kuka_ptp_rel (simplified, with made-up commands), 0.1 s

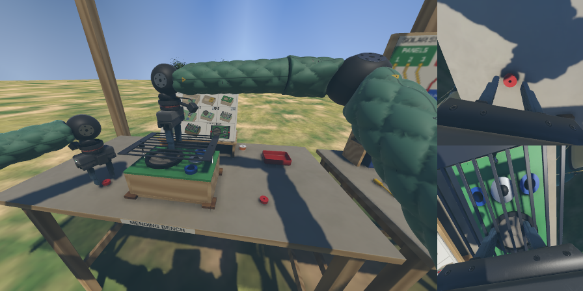R joints 117 10 -93 98 -65 88 1, 625 201 181, 0 0 -100, -100 8 0, 54. L joints 105 82 -95 121 96 -97 107, 593 496 33, 0 0 -100, 93 -37 0, 46. Torso joints 455. Camera 153 13 397, 90 6 -42, 7 -100 0

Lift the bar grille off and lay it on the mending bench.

R: PTP_REL {A1 0.52, A2 1.62, A3 0.51, A4 0.45, A5 0.55, A6 1.01, A7 -0.81}
R: GRIP(36.0)
L: PTP_REL {A1 1.25, A2 -0.88, A3 0.95, A4 0.00, A5 1.37, A6 -1.77, A7 -1.40}
